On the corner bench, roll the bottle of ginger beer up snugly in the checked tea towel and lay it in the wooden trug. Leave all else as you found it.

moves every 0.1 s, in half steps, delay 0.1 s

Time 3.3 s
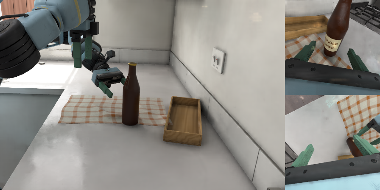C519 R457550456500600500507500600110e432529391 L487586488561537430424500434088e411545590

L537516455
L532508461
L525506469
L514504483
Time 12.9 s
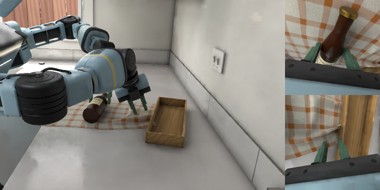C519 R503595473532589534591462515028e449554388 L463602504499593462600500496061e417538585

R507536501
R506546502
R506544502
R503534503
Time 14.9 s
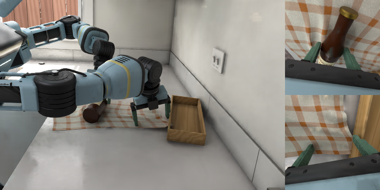C519 R515605476514594531596479521107e450558407 L463602504499593462600499496061e417538585

R516490503500500497460
R503480500500500497460
R487468494500502497460
R470454489501502498460
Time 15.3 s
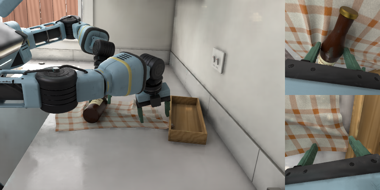C519 R516602477515594531595478521078e450557410 L463602504499593462600500496061e417538585

R458446489500500500465
R462452489
R474468494
R487486497
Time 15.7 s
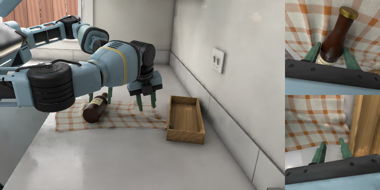C519 R508592474516594530595477521036e450552400 L463602504499593462600499496061e417538585

hold
hold
R503502503497494497500
R504504501492486494500
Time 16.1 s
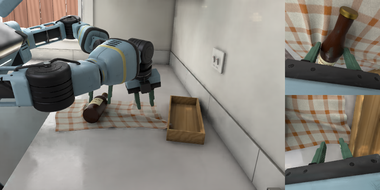C519 R507591474515594530595478521036e450551399 L463602504499593462600500496061e417538585

R507508501486478491500
R511510499482474490500
R513510500480472489500
R511510499482472488500
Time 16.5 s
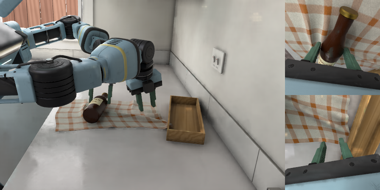C519 R509592474517596523588475540036e450550403 L463602504499593462600500496061e417538585

R511510499482472488500
R514510499480472489500
R513508500480472489500
R511508499482472488500
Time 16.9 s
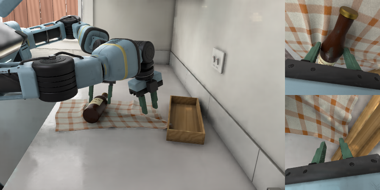C519 R512594474522597513575475562036e450549408 L463602504499593462600500496061e417538585

R511508499482470488500
R513510500483470489500
R514510501483472489500
R513510500480472489500
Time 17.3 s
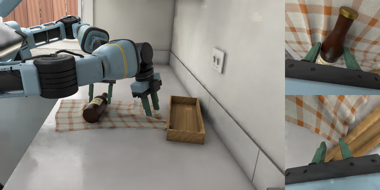C519 R515596474529596506556478580036e450548411 L463602504499593462600500496061e417538585

R513508500480472489500
R513506500482472488500
R513508500482472488500
R513508503482472488500
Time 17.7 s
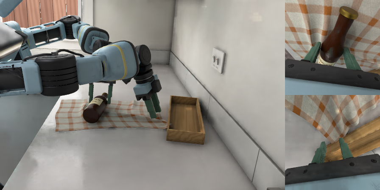C519 R518598474537593499536487592036e450548414 L463602504499593462600500496061e417538585

R514510501482472488500
R516514500483474489500
R521532499488480493500
R524546499493488496500
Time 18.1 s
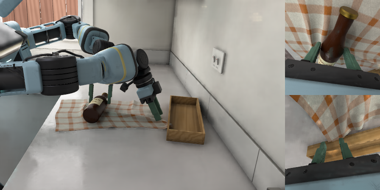C519 R521601474545589495515497599036e449549415 L463602504499593462600500496061e417538585

R517542498497496497500
R508526499498498499492
R503512503
R502508507500500500490
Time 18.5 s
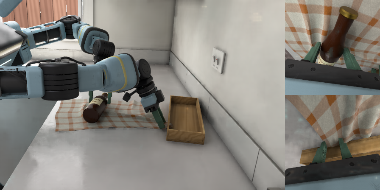C519 R524608474547588495511500599028e449553418 L463602504499593463600499496061e417538585

R502508510500500500490
R502508510502500501490
R501508511502500501491
R500508510502500501493
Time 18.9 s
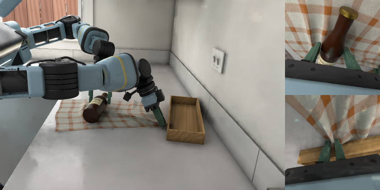C519 R525608475547588495511500599014e449554420 L463602504499593462600499496061e417538585

R501508508500502500495
R501508508
hold
hold
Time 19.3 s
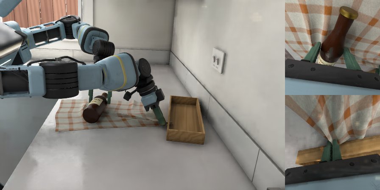C519 R525608477547588494512500599003e448554423 L463602504499593463600499496061e417538585

hold
R502494501501500498490
R504480501499500494500
R507466501499500492500
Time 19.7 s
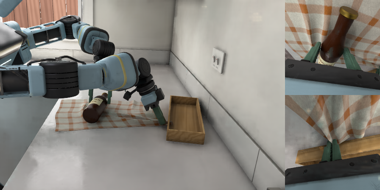C519 R525607477548587495512500599002e448554422 L463602504499593462600500496061e417538585

R508458499499500489500
R511456499499500489500
R514456496499500489500
R513456497499500489500
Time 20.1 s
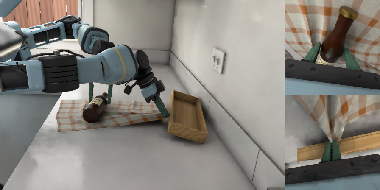C519 R527598477555583494512499599002e448549421 L463602504499593463600500496061e417538585

R510456498499500489500
R507454498498500490500
R504460498498500493500
R503474500
